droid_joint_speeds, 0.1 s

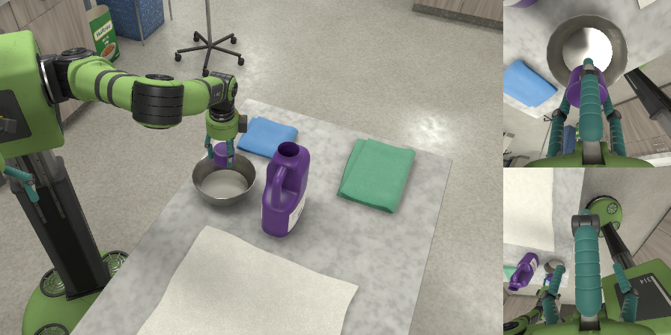R joints 113 6 -76 80 -69 109 -99, 412 38 1308, 0 0 -100, 0 -100 0, 102. L joints 110 20 107 126 87 60 75, 155 511 1031, 0 -1 -100, 61 -79 0, 56. Torso joints 854. Camera 1043 260 1965, -64 24 -73, 34 94 1

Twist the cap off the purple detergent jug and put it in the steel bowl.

[0.00, 0.01, 0.00, 0.00, 0.00, 0.00, -0.01, 0.00, -0.07, 0.01, 0.13, -0.01, 0.14, -0.08, -0.11, 0.55, 0.000]
